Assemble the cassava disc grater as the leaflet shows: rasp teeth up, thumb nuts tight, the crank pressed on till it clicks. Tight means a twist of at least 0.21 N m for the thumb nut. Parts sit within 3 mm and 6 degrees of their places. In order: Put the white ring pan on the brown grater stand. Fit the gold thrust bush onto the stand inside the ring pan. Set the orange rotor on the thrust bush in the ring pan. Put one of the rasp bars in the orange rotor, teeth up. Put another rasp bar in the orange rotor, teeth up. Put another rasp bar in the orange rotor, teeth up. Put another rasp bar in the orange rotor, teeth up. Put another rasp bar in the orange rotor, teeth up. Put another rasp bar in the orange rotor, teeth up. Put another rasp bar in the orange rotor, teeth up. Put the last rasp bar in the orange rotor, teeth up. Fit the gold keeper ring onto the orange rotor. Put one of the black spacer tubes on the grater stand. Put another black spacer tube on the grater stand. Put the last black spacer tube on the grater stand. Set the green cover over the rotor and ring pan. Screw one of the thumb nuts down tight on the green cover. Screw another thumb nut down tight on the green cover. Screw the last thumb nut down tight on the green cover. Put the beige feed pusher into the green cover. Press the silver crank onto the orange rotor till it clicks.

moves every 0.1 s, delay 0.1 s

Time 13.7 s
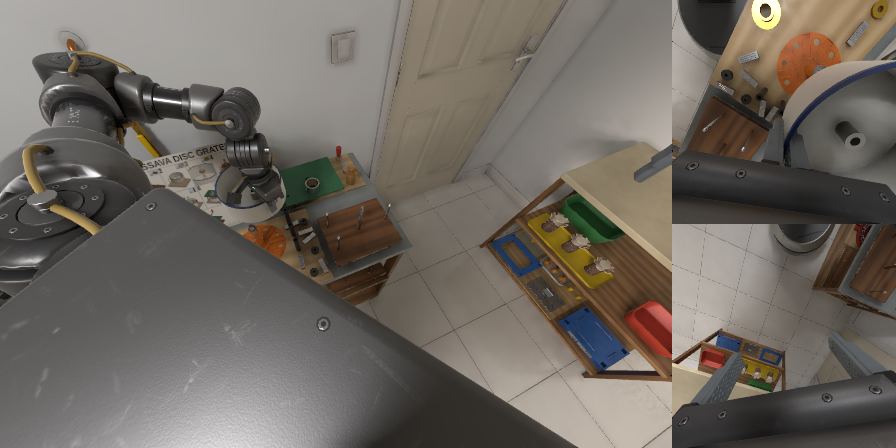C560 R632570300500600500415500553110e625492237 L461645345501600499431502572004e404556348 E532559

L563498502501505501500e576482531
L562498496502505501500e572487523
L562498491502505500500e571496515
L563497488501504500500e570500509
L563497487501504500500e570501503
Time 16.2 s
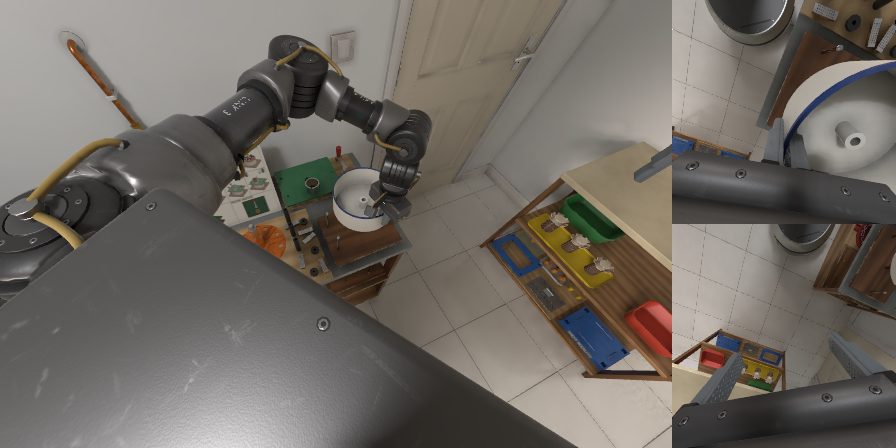C560 R632571300500600500415500553110e624493238 L535651336500600500445500583004e482557353 E532559

L500504500
L500503499
L499503499
hold
L500500499
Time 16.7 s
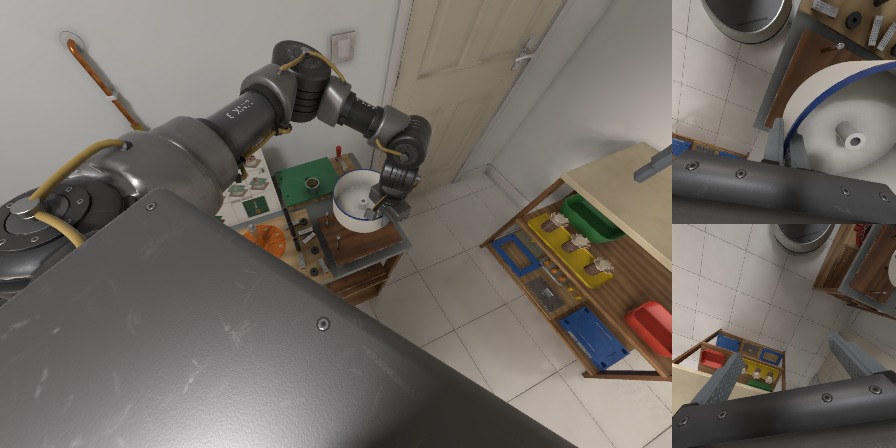C560 R632570300500600500415500553110e625493237 L535654336500600501445499584004e483559352 E532559

hold
hold
L500509499
L501521499e502512497
L501529499e504518495
L501532499e504520494
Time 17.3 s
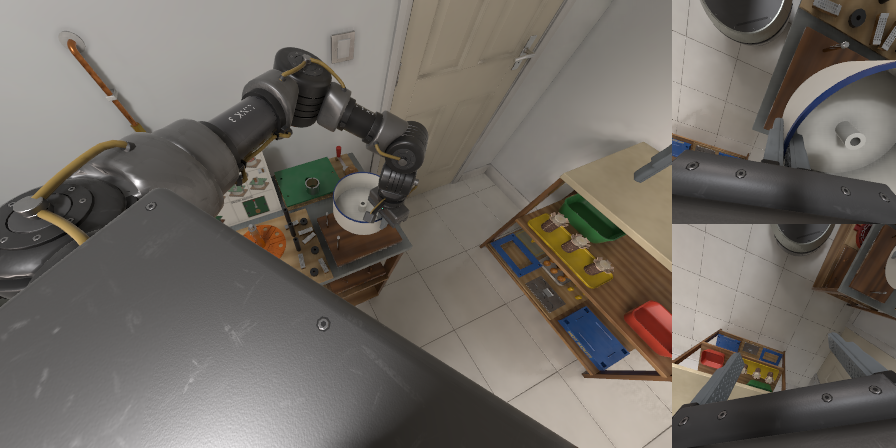C560 R632570300500600500415500553110e625492237 L535660337500600501445499584004e484564351 E532559

L501534499e504521493
L501534498e504522492
L500534498e504522491
L500533498e505522490
L500527499e505518491
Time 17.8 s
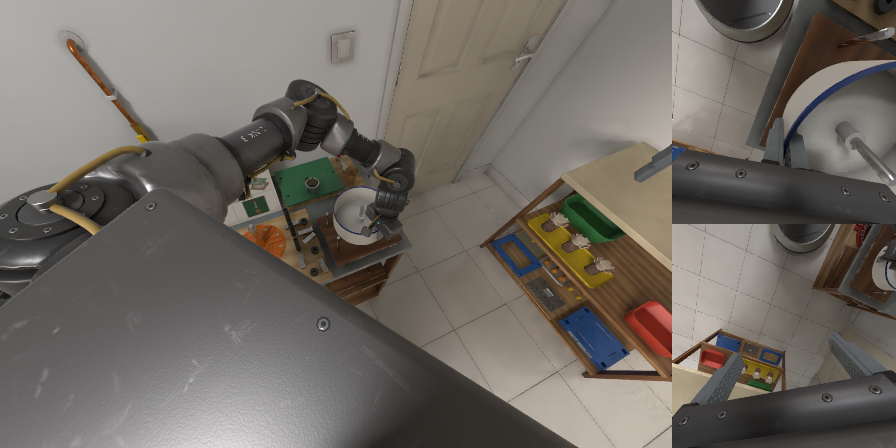C560 R632570300500600500415500553110e625492237 L535679336500600501445499584004e486576347 E532559

L500519499e504513493
L500513499e503509495
L500509498e503506496
L501504499e502503497
Le501502498
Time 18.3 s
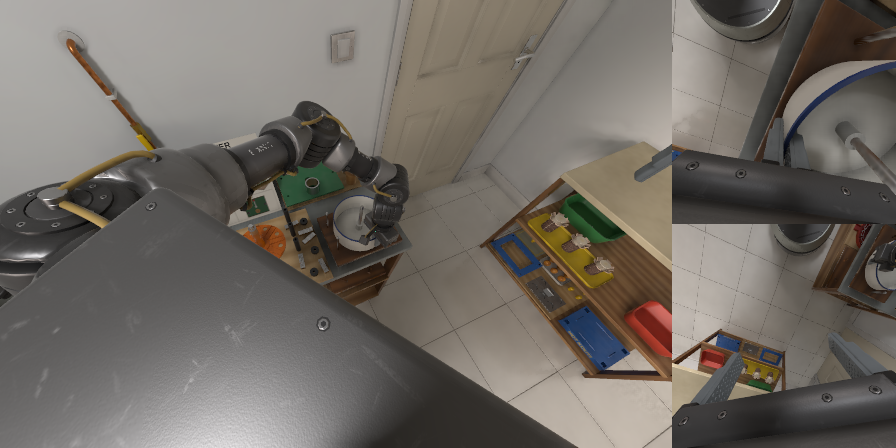C560 R632570300500600500415500553110e624492237 L535688336500600501445499584004e487581344 E532559

hold
hold
L500498500501500501500
hold
hold
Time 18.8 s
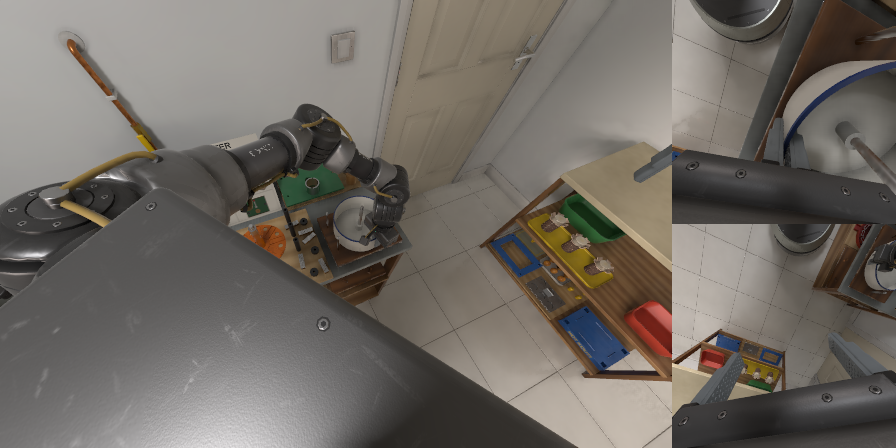C560 R632570300500600500415500553110e624493237 L535688337499600501445499583004e487582344 E532559

hold
L500500499500500500518
hold
hold
hold
L500499501
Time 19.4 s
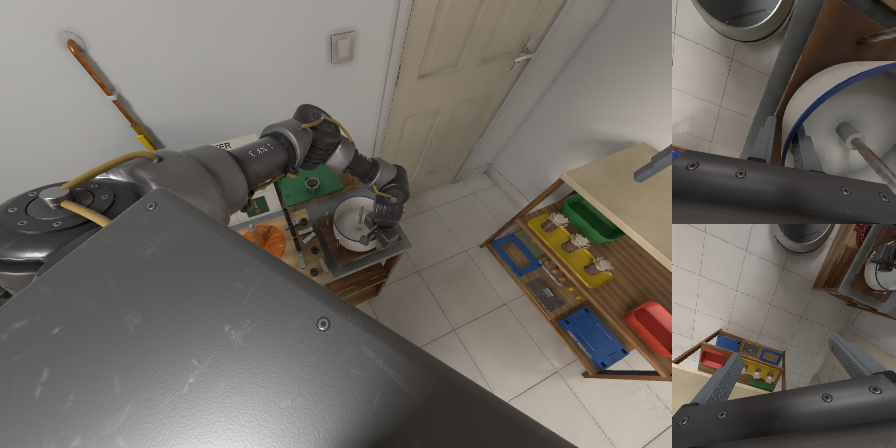C560 R632570300500600500415500553110e625493238 L536688337500600500445500583022e487582344 E532559

L500490500500500500500
L500477499
L498462499
L495452499500500500524e491468515
L485456498499502501500
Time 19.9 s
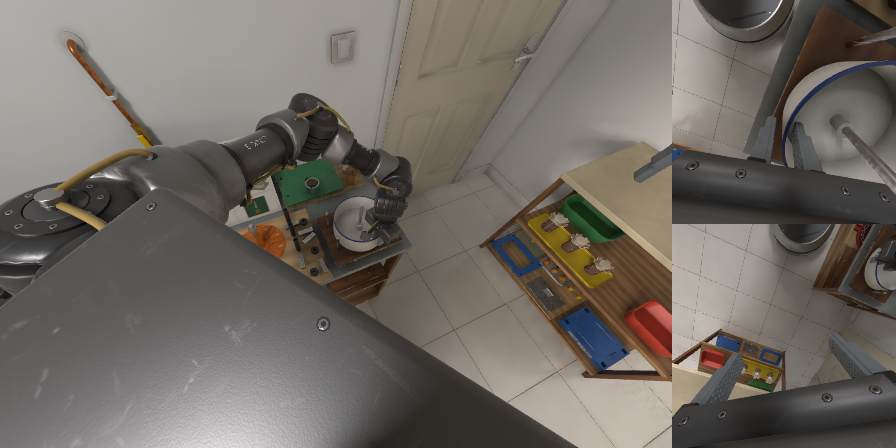C560 R632570300500600500415500553110e624493238 L535676336500600501445499583022e484572349 E532559

L472468496498505503500
L457485493497508505500
L445498491497511506500
L438506490496512506500e464499510
L435507490496512506500
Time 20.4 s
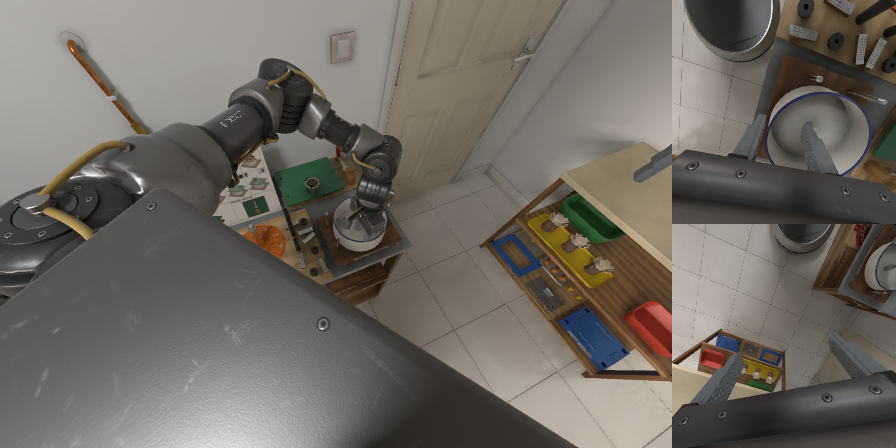C560 R632571300500600500415500553110e624493238 L514665333493600498457499590046e469566356 E532559

L435506490497512507500
L436506490498512507500
L437506491498512507500
L436507491498512507500e466502501
L435507491499512507500e467503499
